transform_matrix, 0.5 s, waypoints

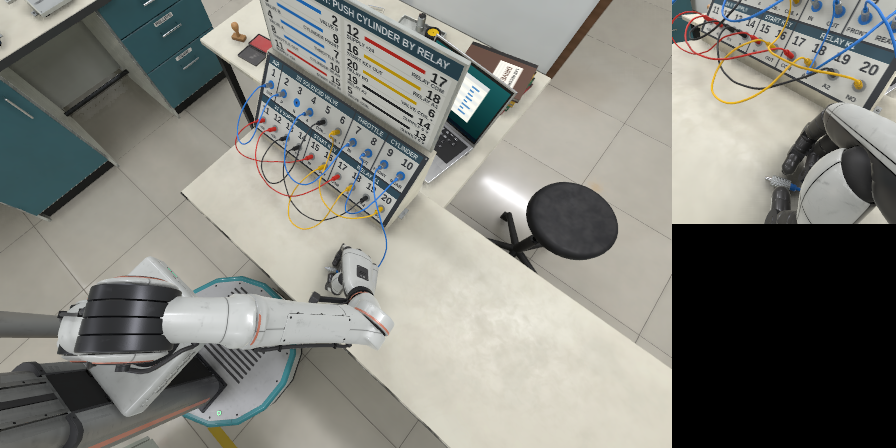R 497 -252 7, -20 40 -89, 92 38 -4, 7, tips 24 46 155, 25 88 157, 9 62 105, -14 57 93, -30 56 84. Base. Camera 385 -414 892, 24 26 -93, 65 -76 -5
matrix: -0.324 0.925 -0.198 0.497 0.834 0.378 0.401 -0.252 0.446 -0.035 -0.894 0.007; gripper: 0.007; thumb: 0.024 0.046 0.155; index: 0.025 0.088 0.157; middle: 0.009 0.062 0.105; ring: -0.014 0.057 0.093; little: -0.030 0.056 0.084
base: 0.000 0.000 0.000

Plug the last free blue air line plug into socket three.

matrix: -0.321 0.926 -0.197 0.497 0.836 0.375 0.401 -0.253 0.445 -0.036 -0.895 -0.003; thumb: 0.025 0.046 0.155; index: 0.024 0.088 0.157
